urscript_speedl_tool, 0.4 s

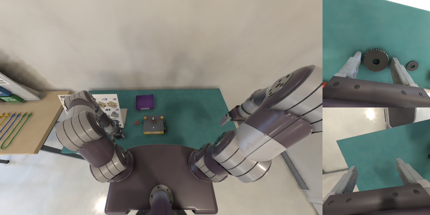R 391 556 256, 0 100 0, -100 0 0, 94. L -340 848 279, 0 100 0, -100 0 -3, 72. Base. Head 0 57. Camera 861, 0 84 54, 100 0 0

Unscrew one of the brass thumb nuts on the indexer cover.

speedl(in_tool([0.000, 0.000, 0.000, 0.00, 0.00, 0.00]), a=5) # right
rq_move(0) # right
speedl(in_tool([-0.001, -0.001, -0.031, 0.00, 0.00, 0.03]), a=5) # left
rq_move(59) # left
set_base([0.000, 0.000, 0.000])
set_head([0.00, 0.00])
